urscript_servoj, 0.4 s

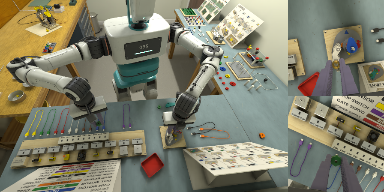R joints 107 69 -94 116 -79 98 46, 391 -321 198, 0 0 -100, 2 -100 0, 23. L joints 97 6 -96 64 98 -89 -137, 535 12 147, 0 0 -100, 26 97 0, 17. Torso joints 368. Base. Camera 709 -224 782, -54 23 -81, 36 93 2
servoj([1.8652, 1.2069, -1.6334, 2.0162, -1.3871, 1.7168, 0.7958]) # right
rq_move(210) # right
servoj([1.6935, 0.1071, -1.6676, 1.1223, 1.7169, -1.5508, -2.3990]) # left
rq_move(222) # left
set_torso([0.368])
set_base([0.000, 0.000, 0.0000])

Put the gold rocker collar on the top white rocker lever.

rq_move(254) # right
servoj([1.6805, 0.1042, -1.6709, 1.1159, 1.7074, -1.5418, -2.4018]) # left
rq_move(254) # left
